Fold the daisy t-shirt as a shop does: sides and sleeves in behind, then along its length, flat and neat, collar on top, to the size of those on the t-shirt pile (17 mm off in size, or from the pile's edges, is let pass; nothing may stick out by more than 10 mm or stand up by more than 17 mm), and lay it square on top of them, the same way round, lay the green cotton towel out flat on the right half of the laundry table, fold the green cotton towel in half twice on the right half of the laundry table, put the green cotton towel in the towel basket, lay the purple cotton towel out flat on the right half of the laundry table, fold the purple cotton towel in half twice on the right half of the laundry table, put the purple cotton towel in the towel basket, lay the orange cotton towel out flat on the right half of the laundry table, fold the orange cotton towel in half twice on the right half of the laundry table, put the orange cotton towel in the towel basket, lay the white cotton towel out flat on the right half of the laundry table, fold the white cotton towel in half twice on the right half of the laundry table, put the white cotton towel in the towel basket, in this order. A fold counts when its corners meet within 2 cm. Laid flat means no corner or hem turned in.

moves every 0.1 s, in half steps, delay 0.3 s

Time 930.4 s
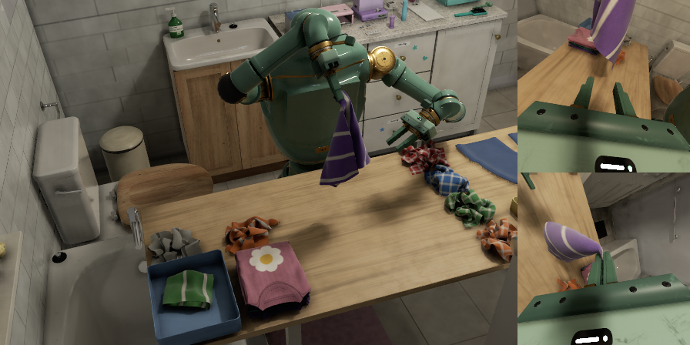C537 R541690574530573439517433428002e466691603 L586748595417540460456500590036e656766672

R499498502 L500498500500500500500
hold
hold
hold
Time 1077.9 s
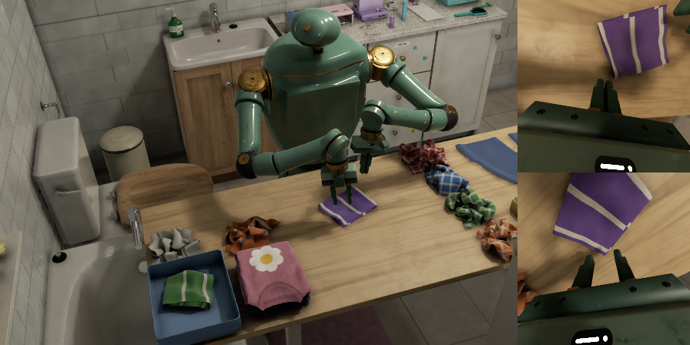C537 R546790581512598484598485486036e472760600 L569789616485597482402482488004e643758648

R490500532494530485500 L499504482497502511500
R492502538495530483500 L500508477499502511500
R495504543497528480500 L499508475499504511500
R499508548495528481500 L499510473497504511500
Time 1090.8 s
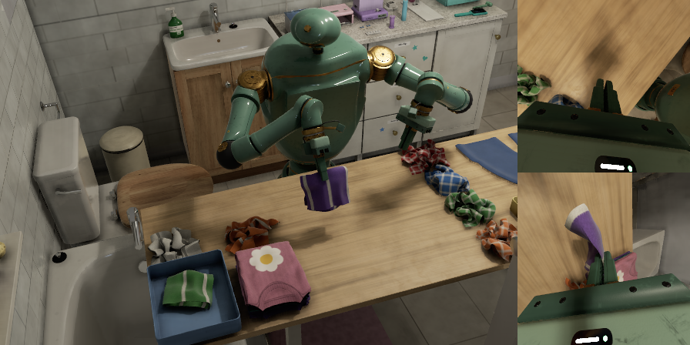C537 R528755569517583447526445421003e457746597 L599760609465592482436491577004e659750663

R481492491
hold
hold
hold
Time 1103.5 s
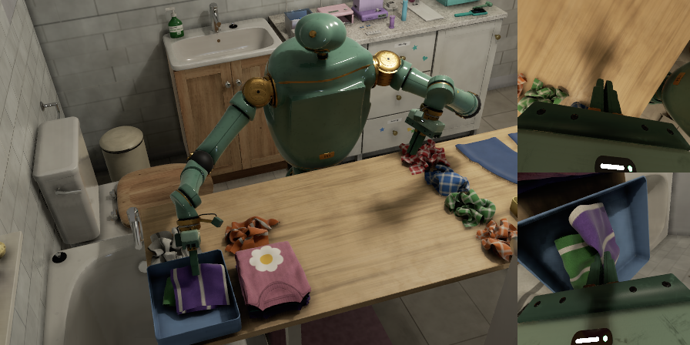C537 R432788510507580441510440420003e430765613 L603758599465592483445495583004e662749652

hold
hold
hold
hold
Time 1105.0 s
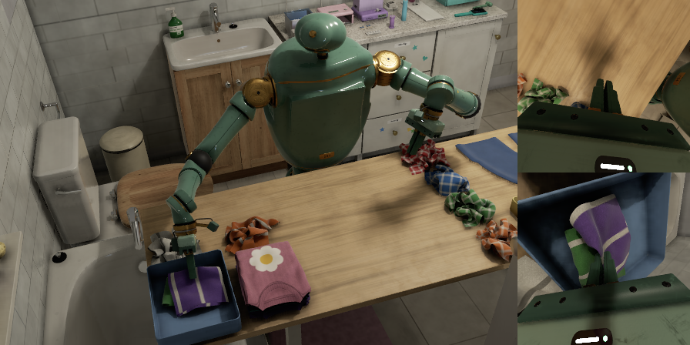C537 R428796514508584446512445417003e429766614 L603758599466592483445495583004e662749652

hold
R499498502500500500520
R499496502
R498490507
R497486513
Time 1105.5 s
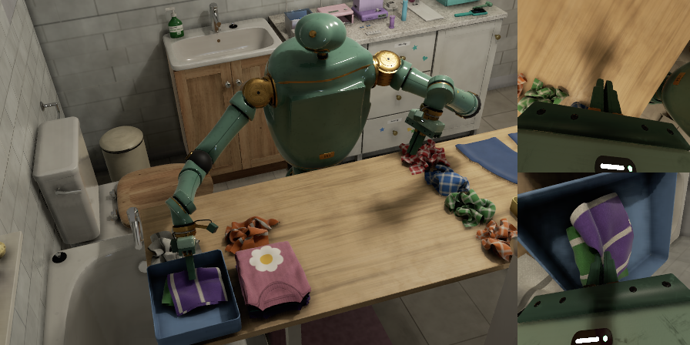C537 R428797514508584446512446417003e429766614 L603758599466592483445495583004e662749652

R497482518
R495476520
R494472522
R496468522
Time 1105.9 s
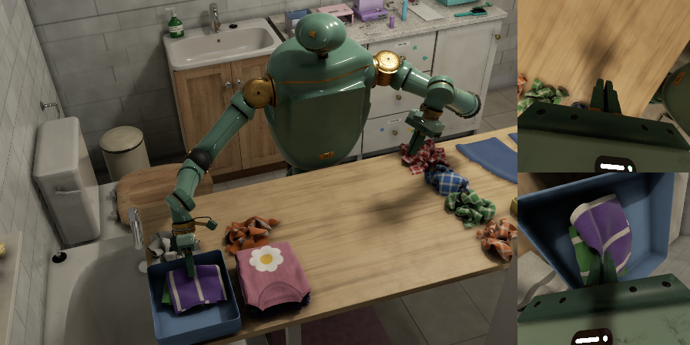C537 R427795516508584446512446417015e427766616 L603758599466592483445495583004e662749652

R496462524
R495456526e481486514
R495452526
R496454524
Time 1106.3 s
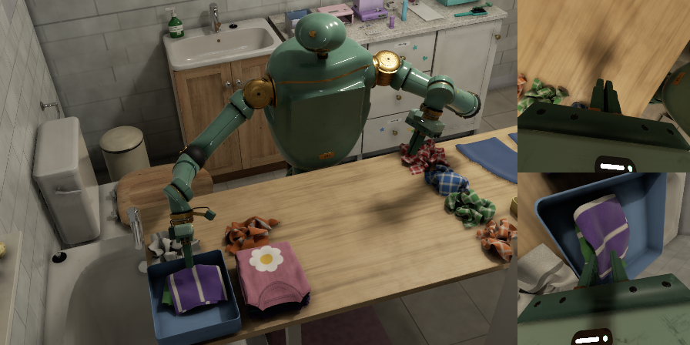C537 R426789520508584446512446417023e423764619 L603758599466592483445495583004e662749652

R500470515
R500488506
hold
hold
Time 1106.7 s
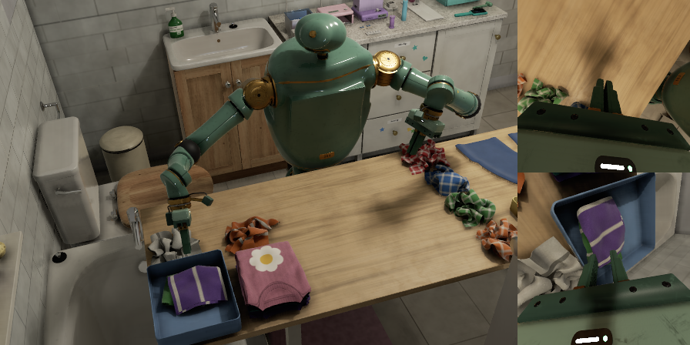C537 R425779526508584446512445417023e419760623 L603758599465592483445495583004e662749651

hold
R507498519500498500500
R515496539
R523494560502496499500
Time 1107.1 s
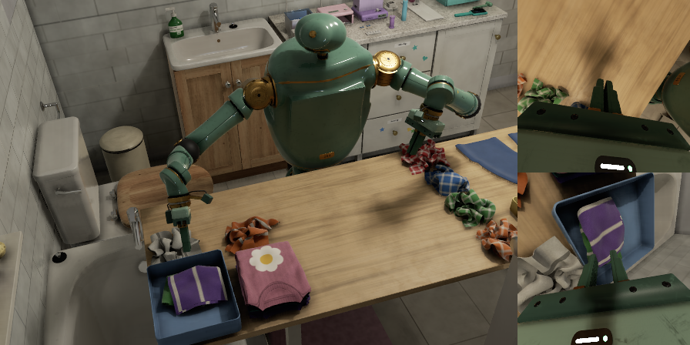C537 R425779526508584446512446417023e418759623 L603758599466592483445495583004e662749651

R527496574502494499500e478508554
R529498581502492499500e485520558
R530502585502492499500e491526558
R530500585502494499500e495526557
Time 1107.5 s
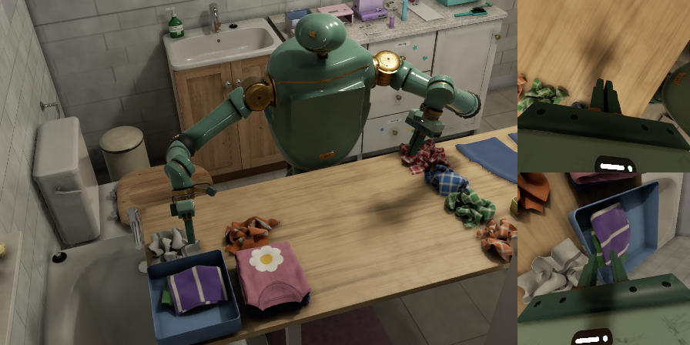C537 R429778535509584447514446417023e415759629 L603758599465592483445495583004e662749651

R532502585502494499500e501530556
R528508584502492499500e506534559
R524514585502492499500e511538563
R521520583502494499500e519540567
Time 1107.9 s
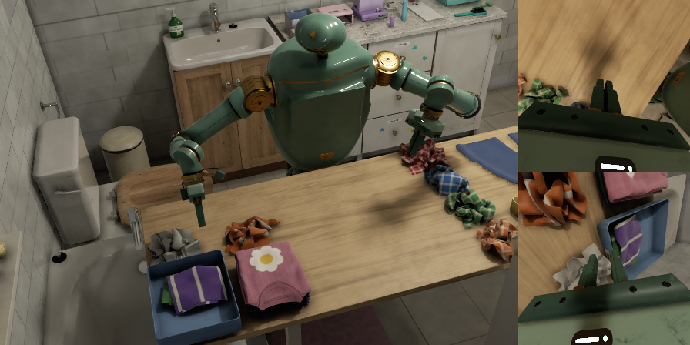C537 R436778552511584447518446418023e413764642 L603758599465592483445495583004e662749651

R522526579500494500500
R528534565500492500500
R533544551499492498500
R533552528498492499500
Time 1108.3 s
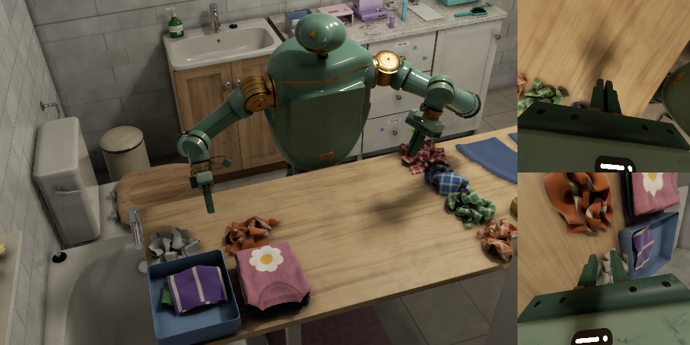C537 R441781570514584448522446419023e416773656 L603758599466592483445495583004e662749651

R527554513498494499500
R518552505498496499500e552546521
R511548501498496499500
R507540496498498499500
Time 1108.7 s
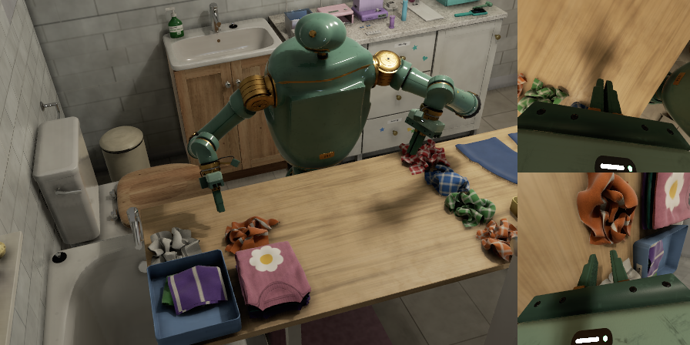C537 R448791579517583447526444421023e424782668 L603758599466592483445495583004e662749652

R504530493
R504520491
R502514491
R502508493
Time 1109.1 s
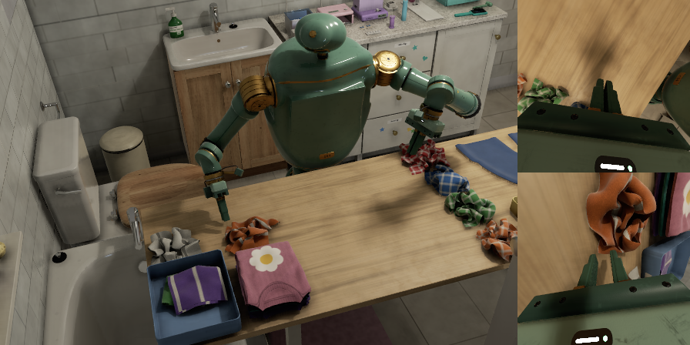C537 R450801578519582446527443423023e433790671 L603758599466592483445495583004e662749651

R503504495
hold
hold
hold
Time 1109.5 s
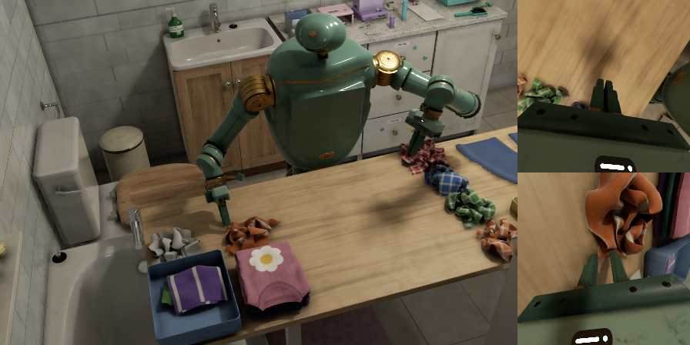C537 R450804576519582446527443423023e436792670 L603758599466592483445495583004e662749651

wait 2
R502502501505500503505
R504504501509500504500
R503504497507500502497
R504504493502500499500e503504489
R503502489e510510491
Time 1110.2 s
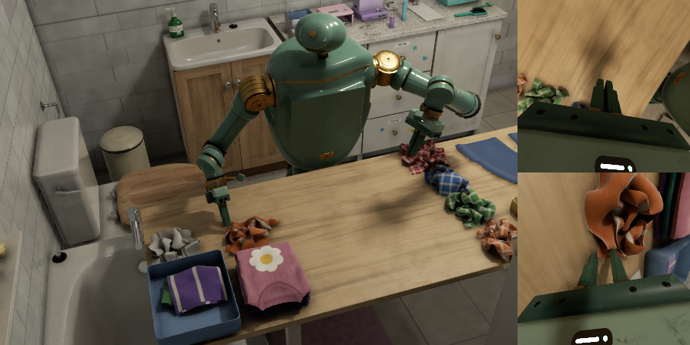C537 R451804576519583447528444422029e435792669 L603758599466592483445495583004e662749651

R503502489498500499500
R502502491
hold
R501502498
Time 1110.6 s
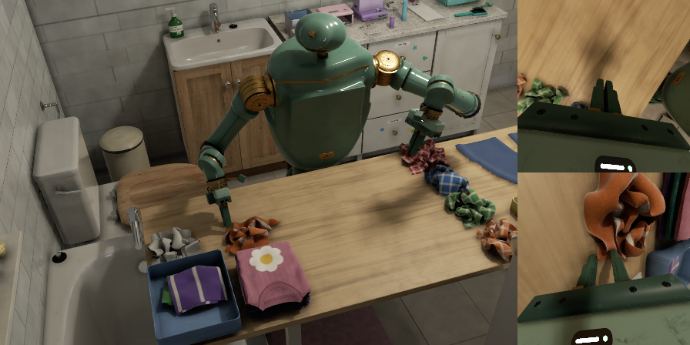C537 R451804575518585450528447420026e434791667 L603758599466592483445495583004e662749651

hold
hold
R499498498496500499500
R499494496493500498500
R496492495488500495500
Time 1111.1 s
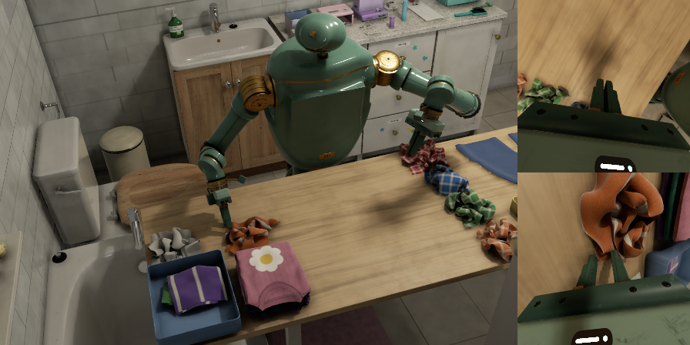C537 R451804574518584449528446420026e434791666 L603758599466592483445495583004e662749651

R495492495486500494500
R493494496488500495500
R492496494489500497500
R496498495489500497500
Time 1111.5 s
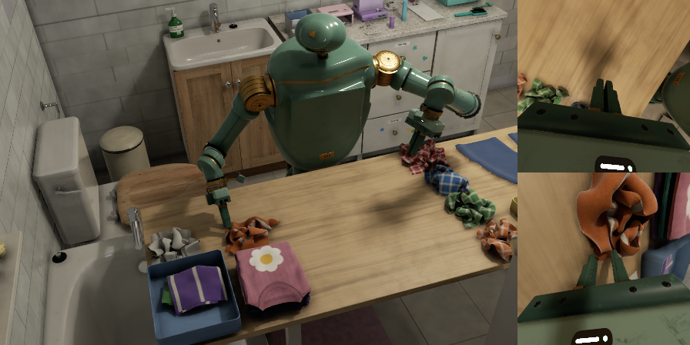C537 R451803573520581444527441424026e436793667 L603758599466592483445495583004e662749652

R503498495488502495500
R508498498489500497500
R510498499491500498500
R510498499
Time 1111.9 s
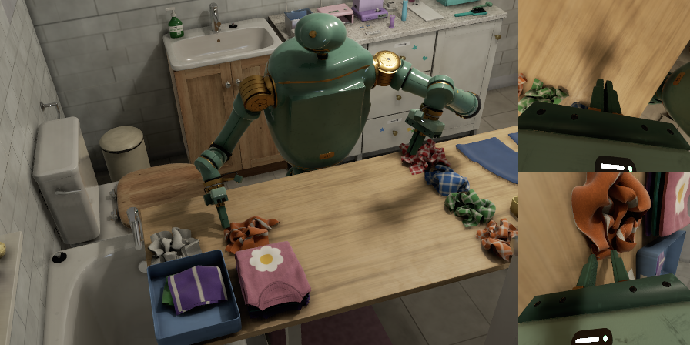C537 R450803572522575438525434429026e441795670 L603758599466592483445495583004e662749651

R508498500498500499500
R504500501498500499500
hold
hold
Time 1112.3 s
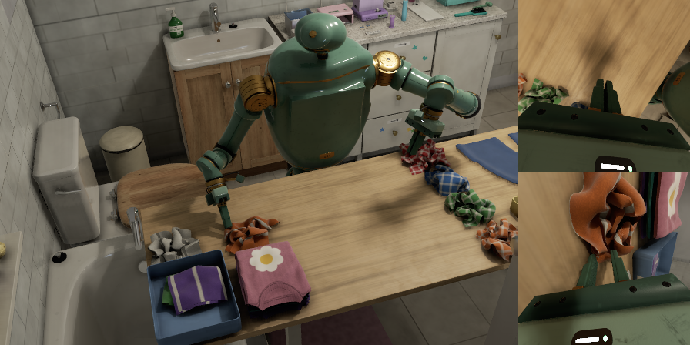C537 R452802572523572434524430432026e445797672 L603758599466592483445495583004e662749651

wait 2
R499500502
R499500504
R500502506e507504504
R498502509e508504506
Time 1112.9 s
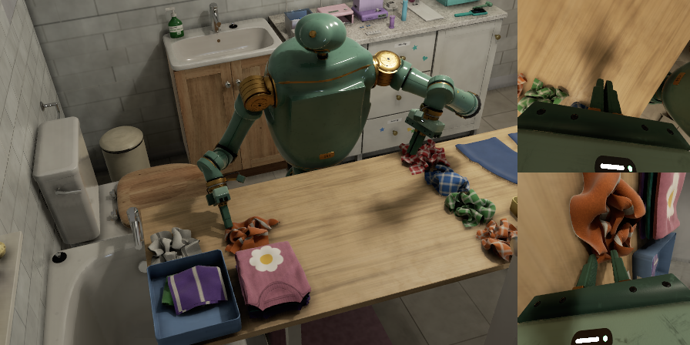C537 R452802572523571433523429433026e446798672 L603758599466592483445495583004e662749651

R498502509e502500508
R499500511502500501500e498496507
R498500509
R500500506502500499500
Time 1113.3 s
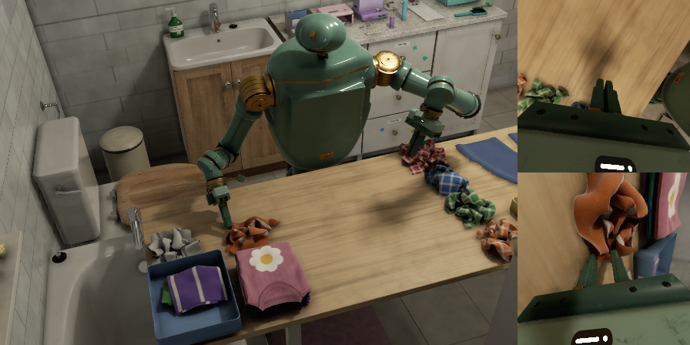C537 R452803573523571433523429433026e447798673 L603758599465592483445495583004e662749651

hold
hold
hold
hold
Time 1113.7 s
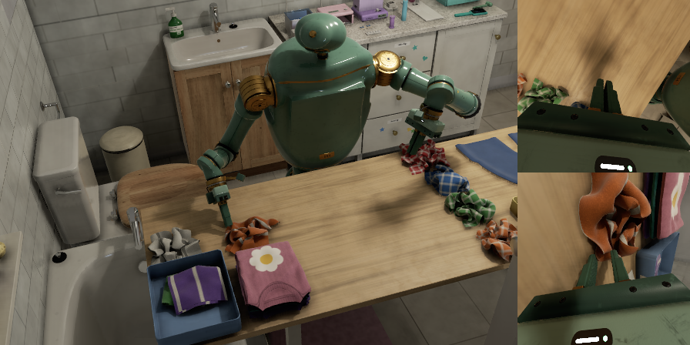C537 R452803575523572435523431432026e447798675 L603758599466592483445495583004e662749652

hold
R498500501507500502500
R498500499514500504500
R498500499519500507500
R498502501525500509500
R498504501528500511500
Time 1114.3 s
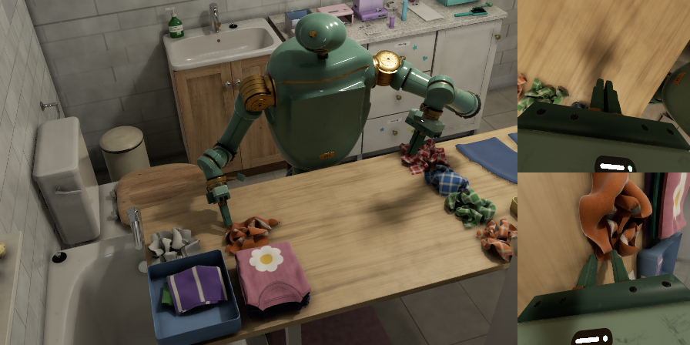C537 R452803575522574437524433430026e445797674 L603758599466592483445495583004e662749651

R496504499528500511500e444462449
R498504501527498509500
R498504501527498509500
R498504501527500509500
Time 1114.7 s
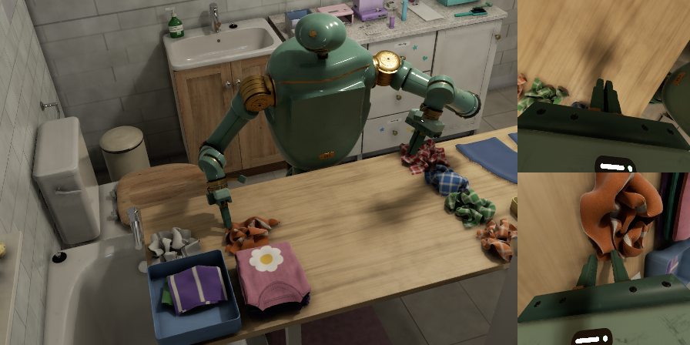C537 R451804574517586452528449419026e433791666 L603758599466592483445495583004e662749651

R501504502525500509500
R501502502521500509500
R498502501514500506500
R498500501507500502500
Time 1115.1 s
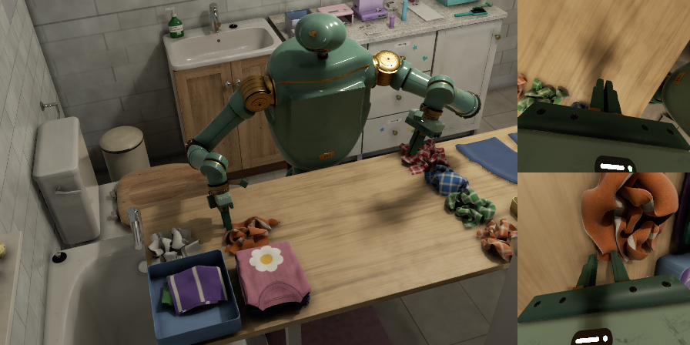C537 R451805574511595470531468410026e422781655 L603758599466592483445495583004e662749652

hold
hold
R501500498500500500497
R501502496502500499500
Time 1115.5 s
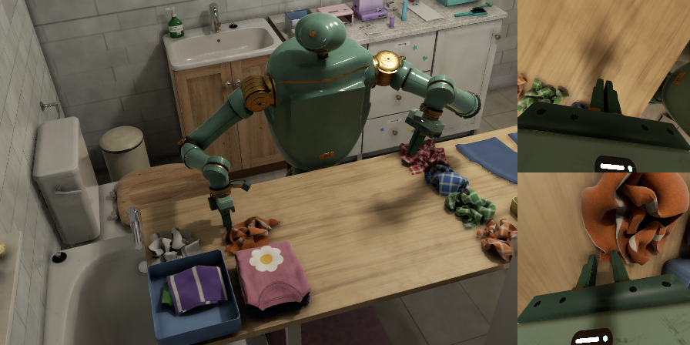C537 R451806574507597479532478408026e417774649 L603758599466592483445495583004e662749652

R500502494502500499497
R503500495e504502491
R503498495501500502497e504502491
R501500496
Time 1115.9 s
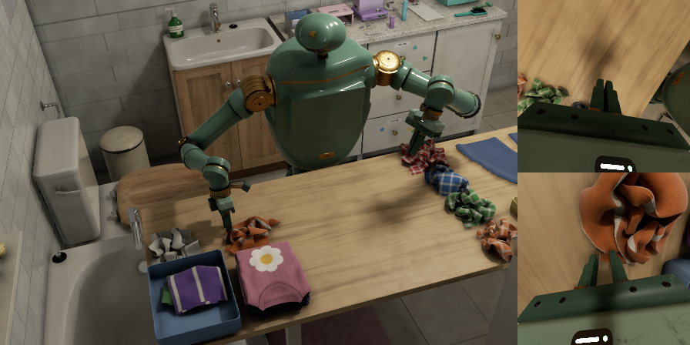C537 R451806574507598480532478408020e417773648 L603758599466592483445495583004e662749652

R499500498502500499497
hold
R500498500500500500497
hold
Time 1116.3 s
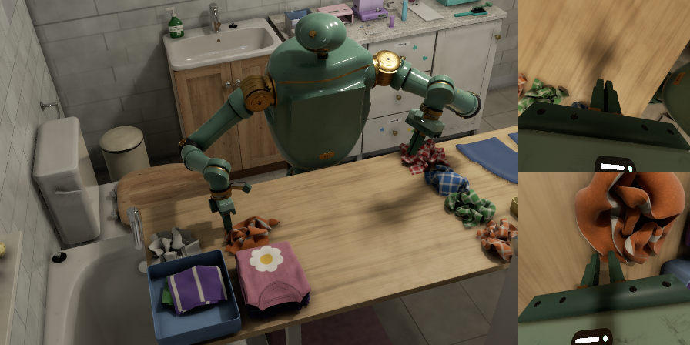C537 R451806573507598480532479408014e418774646 L603758599466592483445495583004e662749652

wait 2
R498500501
R498500499
R495498497500500500505
R495496497
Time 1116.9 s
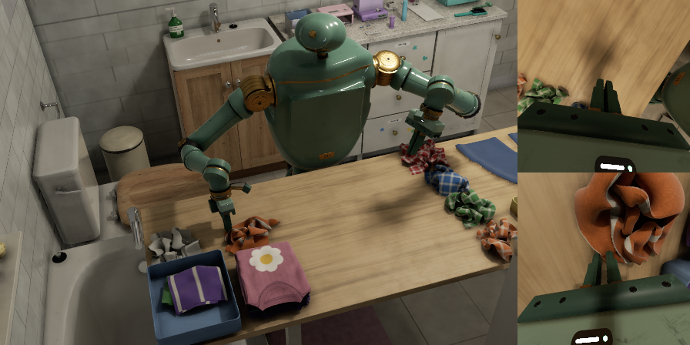C537 R451806572507598481532479408011e417773646 L603758599466592483445495583004e662749652

R497498497500500500497
hold
R499498498
hold
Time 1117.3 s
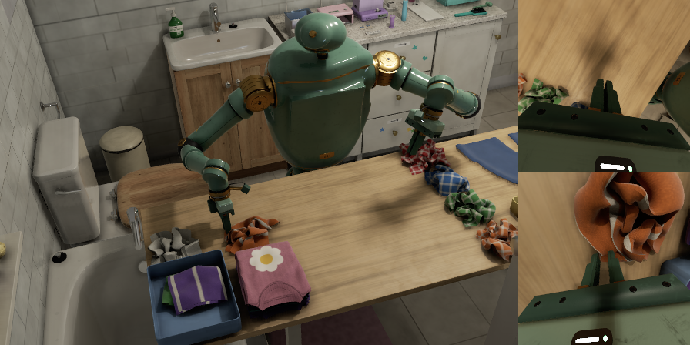C537 R451806572507598481532480408016e417773646 L603758599466592483445495583004e662749652

hold
R499500502
hold
hold
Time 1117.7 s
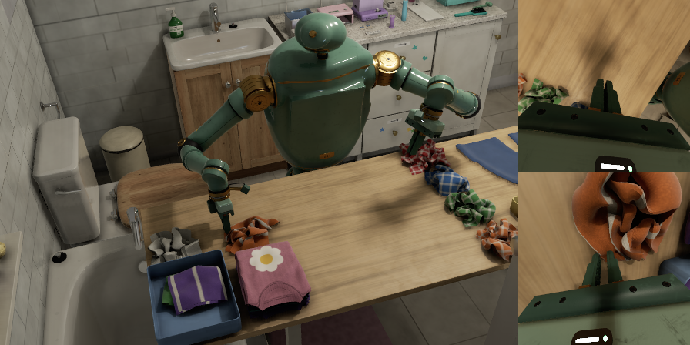C537 R450806571507598481532480408013e417773645 L603758599466592483445495583004e662749652

R499500498500500500497
R499502496500500500509
R499502496500500500497
R499500496
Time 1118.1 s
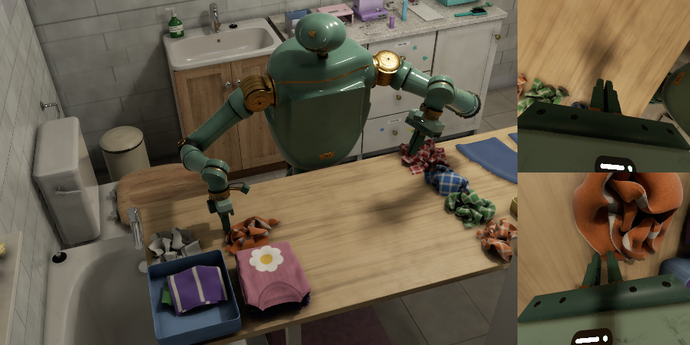C537 R450806572507598481532480408013e417773645 L603758599466592483445495583004e662749652

R499500496
R498502494
hold
R499502496
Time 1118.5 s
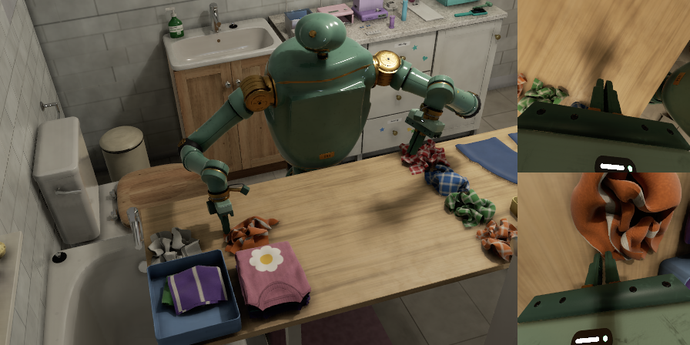C537 R450806571507598481532480408007e417773645 L603758599466592483445495583004e662749652

hold
hold
hold
hold
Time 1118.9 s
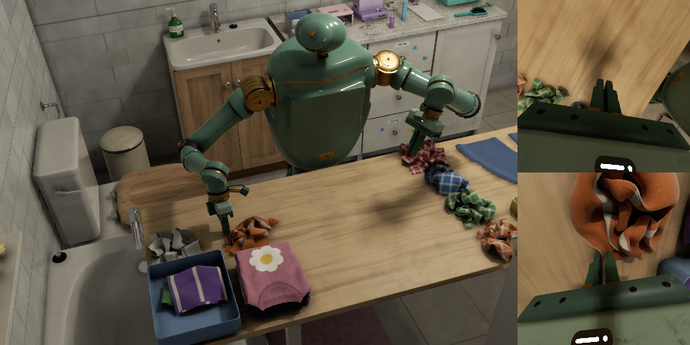C537 R450806570507598481532480408007e418773644 L603758599466592483445495583004e662749652

hold
hold
hold
R500502500500500500497
R499502498
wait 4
